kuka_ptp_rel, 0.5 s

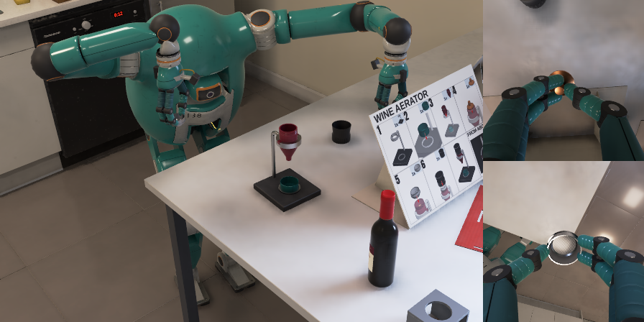R joints 130 78 -71 115 -63 100 -60, 421 -187 239, 0 0 -100, 64 -77 0, 34, tips 0 -26 145, 12 25 146, -12 25 146. L joints 95 86 -53 86 -85 101 120, 539 414 143, 1 0 -100, -10 100 0, 0, tips 0 8 145, 12 -8 146, -12 -9 146. Torso joints 382. Base. Camera 1763 -589 979, -77 33 -54, 43 90 -6

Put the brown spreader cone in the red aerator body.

R: PTP_REL {A1 -0.67, A2 -0.02, A3 -0.30, A4 0.24, A5 -0.34, A6 -0.54, A7 -0.10}
R: GRIP(19.4)
L: PTP_REL {A1 7.29, A2 -5.14, A3 -0.13, A4 3.22, A5 1.72, A6 5.79, A7 11.21}
SET_torso({t1 3.5})
